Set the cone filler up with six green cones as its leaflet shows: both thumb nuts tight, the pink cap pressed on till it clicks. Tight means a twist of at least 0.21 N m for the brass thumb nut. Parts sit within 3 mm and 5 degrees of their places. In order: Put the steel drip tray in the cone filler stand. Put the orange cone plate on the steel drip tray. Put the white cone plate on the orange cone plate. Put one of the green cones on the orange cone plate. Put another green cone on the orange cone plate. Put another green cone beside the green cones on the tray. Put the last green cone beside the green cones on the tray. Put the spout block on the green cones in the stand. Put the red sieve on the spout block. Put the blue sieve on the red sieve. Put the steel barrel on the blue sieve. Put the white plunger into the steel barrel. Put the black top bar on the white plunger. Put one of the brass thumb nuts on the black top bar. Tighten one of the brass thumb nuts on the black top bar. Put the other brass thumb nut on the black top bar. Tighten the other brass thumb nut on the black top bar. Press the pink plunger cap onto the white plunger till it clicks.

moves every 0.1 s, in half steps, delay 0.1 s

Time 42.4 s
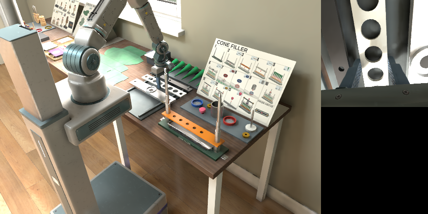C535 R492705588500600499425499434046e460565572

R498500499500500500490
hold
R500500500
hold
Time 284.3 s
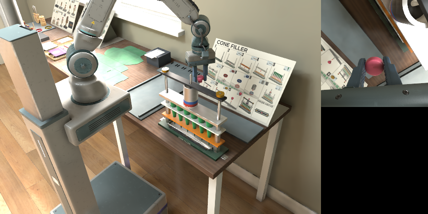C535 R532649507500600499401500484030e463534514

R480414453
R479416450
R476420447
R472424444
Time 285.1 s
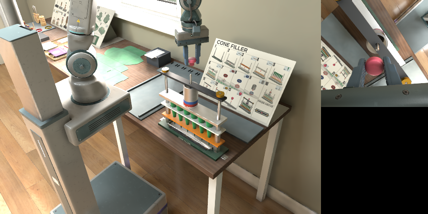C535 R522622485500600499401500484030e444525505

R496508493
R499504498
hold
hold
R500510500
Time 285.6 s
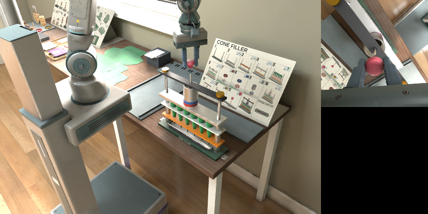C535 R521623484500600499401500483030e444525505

R500520500499502502500
R500530500
R502534501
R500526500
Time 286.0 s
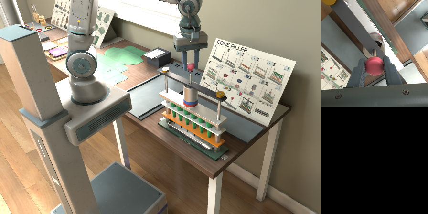C535 R521628484499600499401499484030e447526505

R500518500
R500516500
R500514500
hold
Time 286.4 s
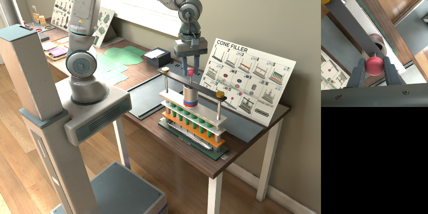C535 R521632484499600499401499484030e449526506

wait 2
R500504500
R500506500
R500510500
R500514500
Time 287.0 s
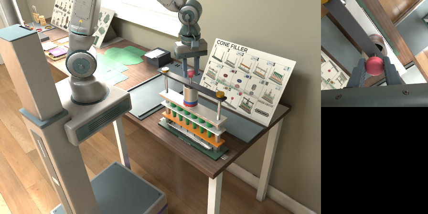C535 R521633484499600499401499484030e449527506

R500516500
R500518500
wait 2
R500512500
R500506500
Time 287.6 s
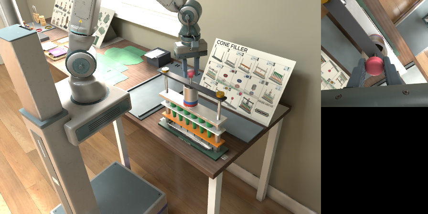C535 R521633484500600499401500484030e449527506

hold
hold
R500500500500500500500
hold
hold
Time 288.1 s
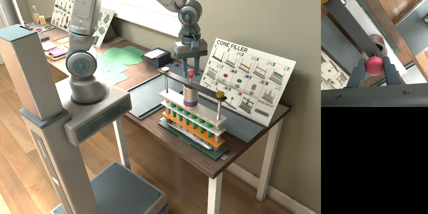C535 R521633484500600499401499484030e449527506

hold
R500500500500500500515
R500500500500500500511
hold
hold
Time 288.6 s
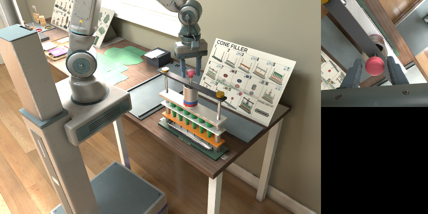C535 R521633484500600499401499484041e449527506

hold
hold
R500490500
R500478500
R498454501
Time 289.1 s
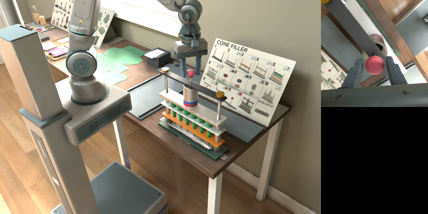C535 R521631484500600499401499484041e448526505

R494434500
R476430503
R457440506
R438458511
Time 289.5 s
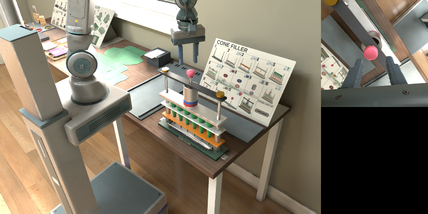C535 R516617485500600499401500484041e436523504

R432474512
R445486509
R467492507
R486498504
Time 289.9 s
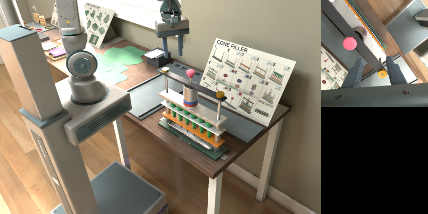C535 R505612487500600499401500484041e423521501

R496500501
hold
hold
hold
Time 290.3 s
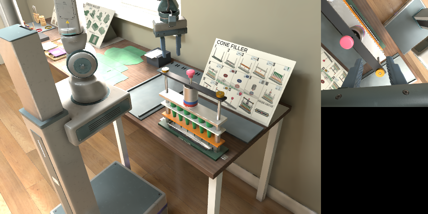C535 R504612487500600499401500484041e423521501

hold
hold
hold
hold
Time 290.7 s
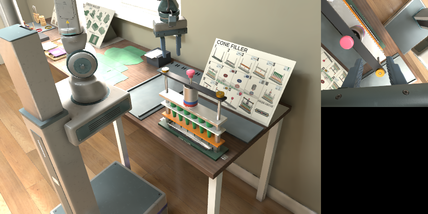C535 R504612487500600499401499484041e423521501

done
